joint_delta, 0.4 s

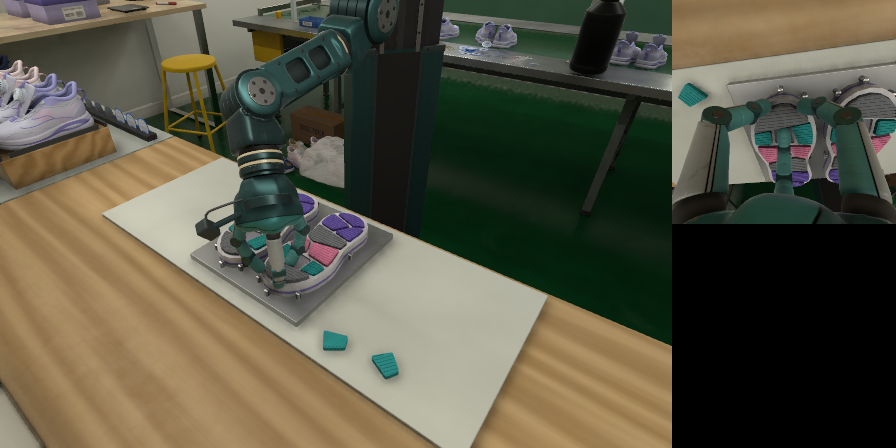R joints 49 33 48 36 -61 115, 455 -353 879, 0 0 -100, -100 -6 0, 38, tips 0 -27 152, 23 13 153, -24 14 153. Torso joints 815. Base. Camera 934 -347 1300, -79 15 -59, 19 98 -1

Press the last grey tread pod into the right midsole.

R500501499500500500508t500496500i503502500m498501500 B500500500
